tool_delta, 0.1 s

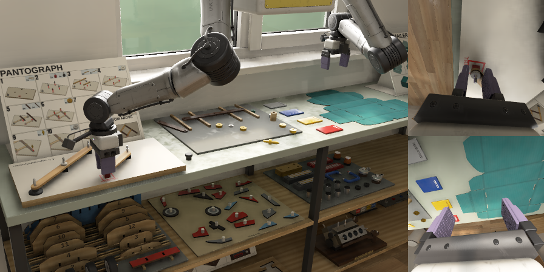R 548 410 1808, 0 100 0, 87 0 50, 94. L -259 547 1102, 1 100 0, -50 0 87, 28. Base. Camera 600, 1 38 93, 100 -2 0

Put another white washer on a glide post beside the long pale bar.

L499499493 B500500500
